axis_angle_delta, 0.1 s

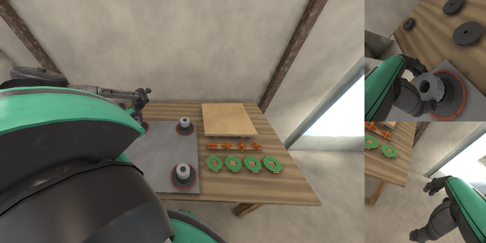R 401 -337 217, 1 1 -100, 91 42 1, 84, tips 15 -3 124, 24 96 125, 6 96 125, -10 40 66, -22 39 59. L 255 666 75, 0 0 -100, 52 -85 0, 50, tips 15 -15 124, 23 -80 125, 5 -79 125, -10 -42 56, -22 -41 51. Base. Head 45 42. Camera 86 59 591, 48 53 -70, 71 -71 -4

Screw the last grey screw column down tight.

right position: 0.0 0.0 0.0; gripper: 8.5; thumb: 0.0 0.0 0.0; index: 0.0 0.0 0.0; middle: 0.0 0.1 0.0; ring: 0.0 0.0 -0.1; little: 0.0 0.0 0.0
left position: 0.0 0.0 -0.3; rotation: 0.00 0.00 -1.00 9.8; gripper: 3.5; thumb: 0.3 -3.3 -0.8; index: -0.2 1.9 -0.3; middle: 0.0 1.6 -0.5; ring: 0.0 0.0 0.1; little: 0.1 0.0 0.1
base: 0.0 0.0 0.0
